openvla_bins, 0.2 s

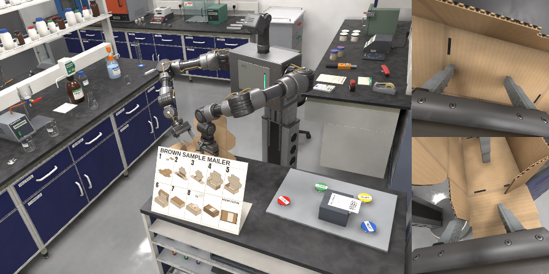R -92 35 1965, 54 84 -7, -72 42 -55, 67. L 21 128 1821, 9 84 54, -69 -34 64, 99. Base. Camera 1995, -9 -84 -54

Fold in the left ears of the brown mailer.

125 130 125 128 128 128 155 128 128 128 128 128 128 230 128 128 128
